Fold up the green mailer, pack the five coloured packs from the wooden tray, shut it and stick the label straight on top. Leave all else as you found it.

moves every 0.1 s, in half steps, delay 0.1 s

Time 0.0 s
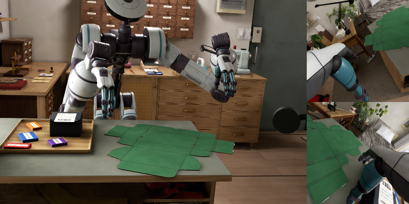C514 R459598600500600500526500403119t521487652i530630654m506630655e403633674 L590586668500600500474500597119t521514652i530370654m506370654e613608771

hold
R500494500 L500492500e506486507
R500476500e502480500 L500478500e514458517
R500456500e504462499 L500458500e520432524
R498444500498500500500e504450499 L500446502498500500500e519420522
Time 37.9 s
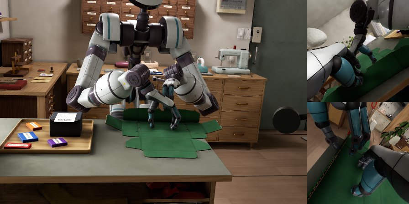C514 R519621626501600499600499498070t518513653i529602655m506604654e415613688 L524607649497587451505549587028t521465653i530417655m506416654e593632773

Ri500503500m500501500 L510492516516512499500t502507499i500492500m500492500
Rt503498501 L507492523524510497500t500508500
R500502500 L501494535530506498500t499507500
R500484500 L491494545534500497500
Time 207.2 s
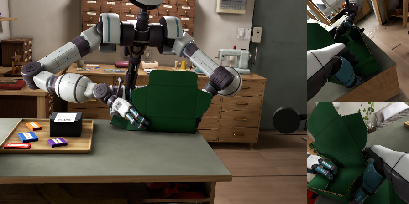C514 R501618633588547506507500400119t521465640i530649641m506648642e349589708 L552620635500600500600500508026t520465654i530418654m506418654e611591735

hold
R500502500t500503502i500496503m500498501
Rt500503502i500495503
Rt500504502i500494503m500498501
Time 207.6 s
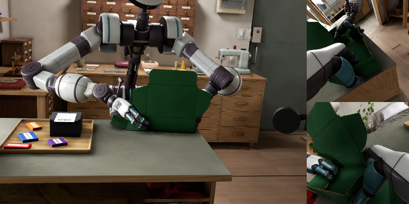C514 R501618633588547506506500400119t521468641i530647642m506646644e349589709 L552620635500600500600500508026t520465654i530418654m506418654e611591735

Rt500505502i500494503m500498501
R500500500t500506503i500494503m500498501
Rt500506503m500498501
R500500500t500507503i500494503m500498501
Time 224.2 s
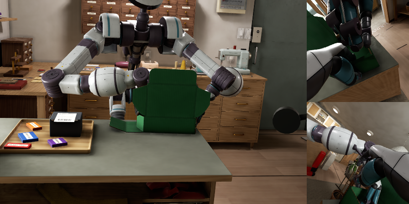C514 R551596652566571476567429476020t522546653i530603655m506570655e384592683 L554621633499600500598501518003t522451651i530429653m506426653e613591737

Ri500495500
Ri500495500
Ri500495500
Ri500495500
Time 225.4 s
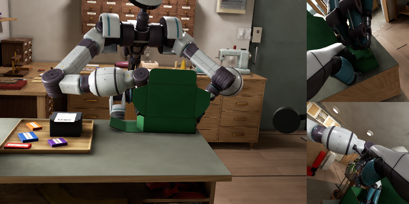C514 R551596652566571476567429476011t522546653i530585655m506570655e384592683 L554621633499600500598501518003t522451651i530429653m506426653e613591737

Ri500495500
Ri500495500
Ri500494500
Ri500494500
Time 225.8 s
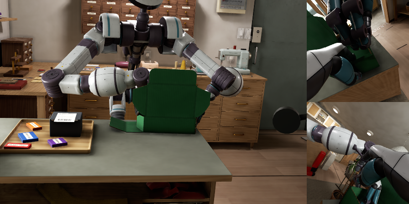C514 R551596652566571476567429476008t522546653i530579655m506570655e384592683 L554621633499600500598501518003t522451651i530429653m506426653e613591737

Ri500494500
Ri500494500
Rt500499500i500498500
Rt499500500i500498500
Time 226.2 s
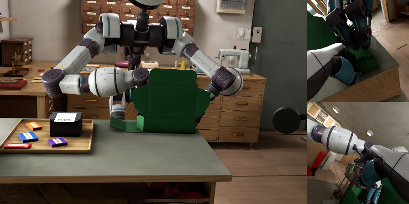C514 R551596652566571476567429476005t522546653i530572655m506570655e384592683 L554621633499600500598501518003t522451651i530429653m506426653e613591737

hold
hold
R501512487500506500500
R503522477500510500500
R503530477500510500500
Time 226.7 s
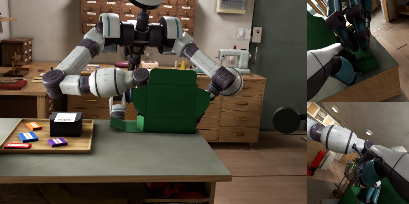C514 R551598650565571474566430473004t521546653i530570655m506570655e385596684 L554621633499600500598501518003t522451651i530429653m506426653e613591737

R501530485
R496528491
R495526497
R493528497t500496501
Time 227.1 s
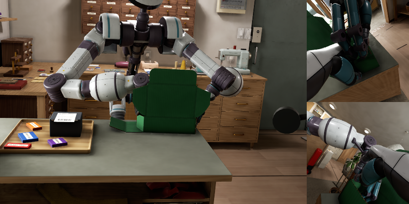C514 R550602648565571472565429472000t522552652i530570655m506570655e386599687 L554621633499600500598501518003t522451651i530429653m506426653e613591737

R495530497t499492502
R497526497t499488503
Rt498484504
Rt497480506
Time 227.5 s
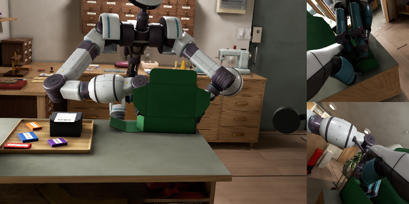C514 R549604648565570472565429472000t523558649i530573656m506570655e385600688 L554621633499600500598501518003t522451651i530429653m506426653e613591737

Rt497477506
Rt497475507 Lt508474489i498514494m501510495
Rt497473507 Lt508481492i498510496m501508496
Rt496470507 Lt507487496i499506498m501506498
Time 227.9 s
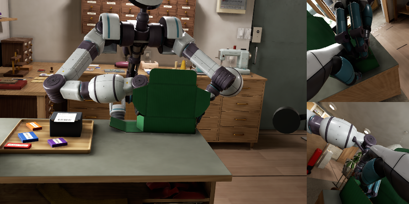C514 R550604648566570472564429472000t523557650i530572655m506570655e385600688 L554621633499600500598501518004t522451651i529428653m506425653e613591737

Rt496469507i500498499 Lt507490497i500504499m500505498
Rt496467506 Lt506493498i500502499m500504498
Rt496465506 Lt505494498i500502499m500504498
Rt496464506 Lt504496499i500501500m500503499
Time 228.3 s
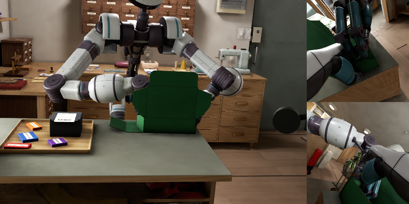C514 R550603648566570472564429473000t522555651i530571655m506570655e385600688 L554621634499600500598501518005t522452651i529427653m506425653e613591737

Rt496462506 Lt504497499
Rt496461506 Lt503497500i500501500
Rt496460505
Rt496458505
Rt496457505 Lt501497499m500502499
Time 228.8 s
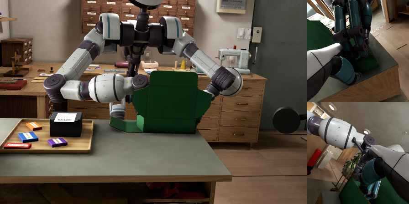C514 R550603648566570472564428473000t522552651i530571655m506570655e385600688 L554621634499600500598501519007t523453652i529427654m506425653e613591737

Rt496456505 Lt500499500m500501500
Rt497455504 Lt500501500i500499500m500499500
Rt497456504
Rt497457504 Lt500501500i500499500m500499500
Lt500501500i500498500m500499500
Rt497457504 Lt500503500i500496500m500497500
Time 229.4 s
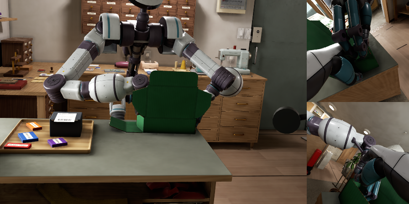C514 R550602648566570472564428473000t522551652i530571655m506570655e385600688 L554621634499600500598501519010t523454652i529425654m506423654e613591737

Lt500510500i500491500m500493500
Lt499514501i500486501m500489501
Li501486501m500492501
Lt499507501i501488501m500497501
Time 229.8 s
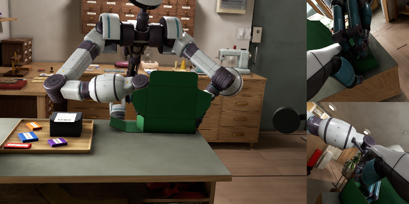C514 R550602648566570472564428473000t522551651i530571655m506570655e385600688 L554621634499600500598501519033t522467653i529413654m506413654e613591737

Rt497456505 Lt500503500m500501500
Lt500502500
hold
Rt498456504 Li501501501
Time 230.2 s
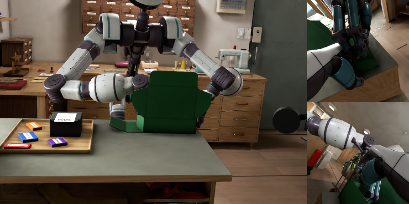C514 R550602648566569472564428473000t522550652i530571655m506570655e385600688 L554621634499600500598501519039t521470653i530407654m506414654e613591737

L502500498i501502501
R497530497t498457503 L502496498i500503500
R499522496 Li500504500
R500510498t498458504 Li499504499
R498498498e496480489 Li500504500
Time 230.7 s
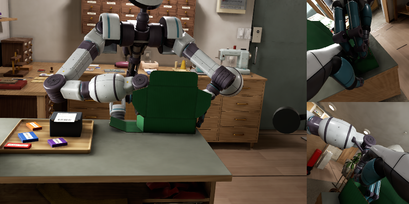C514 R550602648566570472564428473003t522547652i530571655m506570655e385600687 L554620634499600500598501519037t521470653i530410655m506414654e613591737

R496490501t498468504
R496484501t497473502 Li500502500
R495484503t497481501
R496488501t498489500
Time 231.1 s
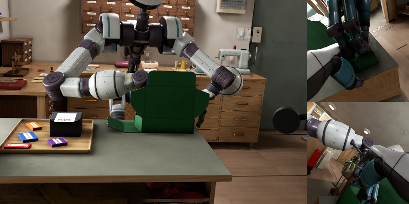C514 R550597648565571472565429472023t521527656i530571655m506570655e384596685 L554620634499600500598501518036t521470653i530413655m506413654e613591737

Rt499498500
Rt500506500
Rt500511500
Rt500514499
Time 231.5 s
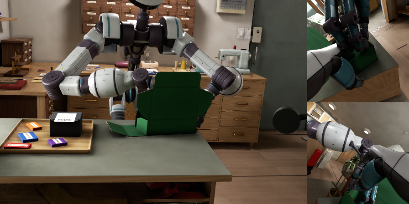C514 R549596649565571472565429472025t520525656i530571655m506570655e384595684 L554620633499600500598501519036t521470653i530413655m506414654e613591737

Rt501516498
Rt501514497
L500504500i499501500
hold
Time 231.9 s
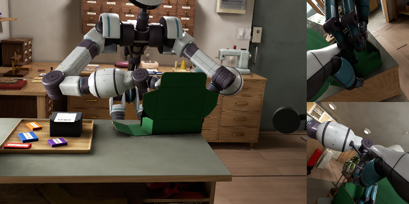C514 R549596649565571472565429472008t521542654i530571655m506570655e384595684 L554620633499600500598501519036t521470653i530414655m506414654e613591737

Rt500502500
hold
Rt500501500
R500502502500496500500 Lt500497500i501501500m500503500
R502504502500492500500 Lt501491498i501506498
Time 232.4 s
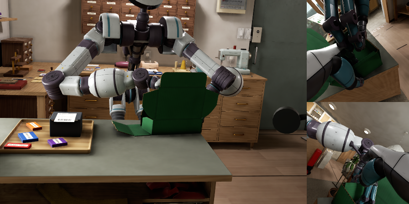C514 R549596649565571472565429472004t521546653i530571655m506570655e384594684 L554621633499600500598501519036t521470653i529414655m506414654e613591737

R505508503500488500500 Lt501483496i500511497m500505498
R505512505502482500500 Lt502480495i500514497m500505498
R507514505500478500500 Lt501486497i500511498m500503499
R508516507500476500500 Lt501490498i500510498m500502500
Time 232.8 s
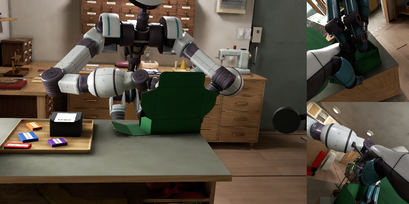C514 R550598650567571479568429479004t521546653i530571655m506570655e383586680 L554621633499600500598501519022t522461652i530418654m506419653e613591737

R506520507502482500500 Lt501494498i499507498
R503520503502490500500 Lt500497499i499505499m500501500
R500518502 L500498502500498498500t500499500i500503500m500500501
R500510502500498502500 L499492504500494498500t500500501i500502500m500499501
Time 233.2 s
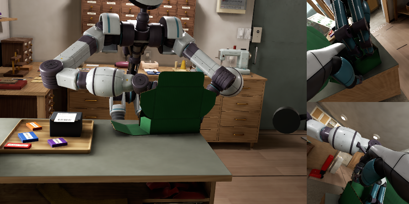C514 R552601651570570486569429486002t521548653i530571655m506570655e383580676 L554621633499600501598501519022t521462652i529419654m506420653e613591737

Rt500497501 L501488506500490500500t500501501i500502500
Rt500495501 L501488506500488500500t501499500i500503500
Rt500494502 L503490505500488500500m500501500
Rt500493502 L501492504500490500500
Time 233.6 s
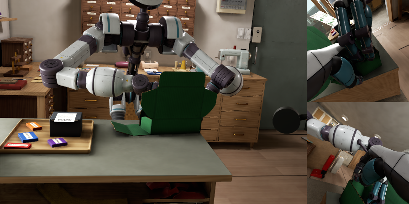C514 R552602651569571486570429487000t521550652i530571655m506570655e383579676 L554619634500600500597500526024t521464653i530419655m506419654e615591739

R496494501t500492502 L503494503t500499500
R490478502t500491502 L500498502500498500500i500501499
R467464501502502502500t500492502
R438458497505502503500t500498500
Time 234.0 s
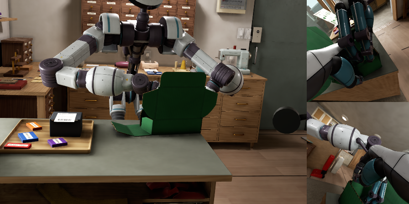C514 R550599652569571486570430486007t521543654i530571655m506570655e380575676 L554618635500600500596500529024t522464653i530420655m506419654e616591740

R434468496507504503500t500503499 Li500501500
R463482498t500504499
R492498500502500502500
hold
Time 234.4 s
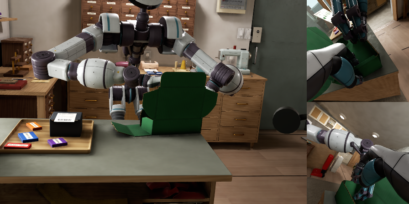C514 R540594651568572487570431482005t521545653i530571655m506570655e372569677 L554618635500600500596500529024t521464653i530420655m506419654e616591740

hold
hold
hold
hold
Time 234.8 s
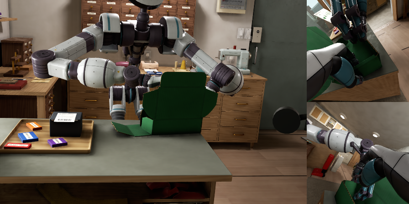C514 R540594651567573488571431483005t522545653i530571655m506570655e372568677 L554618635500600500596500529023t521464653i530420655m506419654e616591740

R498500502 L500500500t500500499
hold
R498500500
Lt500499500
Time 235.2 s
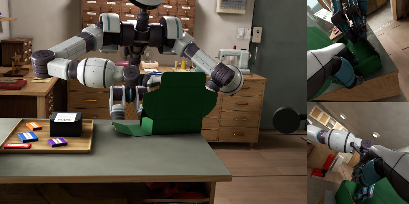C514 R540594651567573488571431483005t522545653i530571655m506570655e372568677 L554618635500600500596500529024t521464653i530420655m506419654e616591740

hold
R494498499t500498500i500502500m500502500
R458490495505502503500t500495500i500505500m500506500
R420482489510506506500t500491500i500509500m500509500
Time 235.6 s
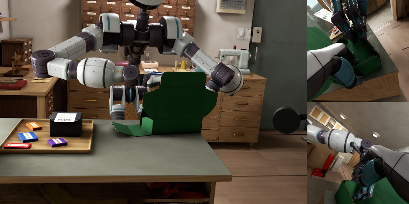C514 R539594651567573488571432482006t521545653i530571654m506571654e370566678 L554618635500600500596500529024t521464653i530420655m506419654e616591740

R394476484512508508500t500489500i500511500m500511500 L498498500
R395478486516506507500t500488500i500511500m500511500
R417484483517506504500t500489500i500511500m500511500
R441490482519504504500t500489500i500511500m500511500
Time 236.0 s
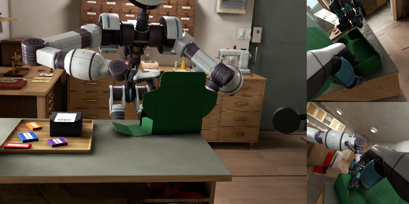C514 R519589648564577491572437473032t521532653i530584654m506584654e354547685 L554617635500600500596500529024t521464653i530420655m506419654e616591740

R455498483519504502500t500489500i500511500m500511500
R457494481517504503500t500488500i500511500m500511500
R457500483519504502500t500488500i500511500m500511500
R459498478521506502500t500488500i500512500m500511500e502404502
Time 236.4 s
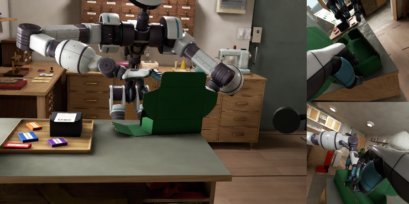C514 R509589645563578499572441463059t521519653i530598654m506598655e351530686 L554618635500600500596500529024t521464653i530420655m506419654e616591740

R459504478525506501500t500488500i500512500m500511500e505418503
R456506475529506500500t500488500i500511500m500511500e507422505
R449508472533506501500t500488500i500511500m500511500e513418503
R447508471535508501500t500489500i500511500m500511500e515428503
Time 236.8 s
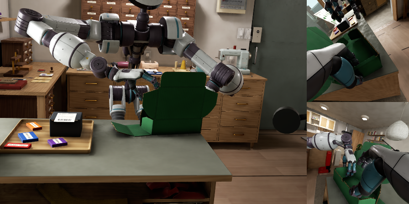C514 R500589641564576510569449449088t521504653i530612655m506612655e352515687 L554617635500600500596500529024t521464653i530420655m506419654e616591740

R444508469537508500500t500489500i500509500m500511500e508444507
R442508467537508500500t500490499i500510499m500511500e504460507
R440510468537508500500t500492498i500508499m500510500e498476509
R445508471535508501500e492492510
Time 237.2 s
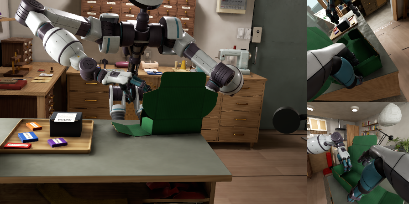C514 R488590635566571526565463434115t521490653i530626654m506626655e352507689 L554617635500600500596500529024t521464653i530420655m506419654e616591740

R449508474533506499500e484510512
R461508480527504500500e489512506
R472506485518504500500
R488502492
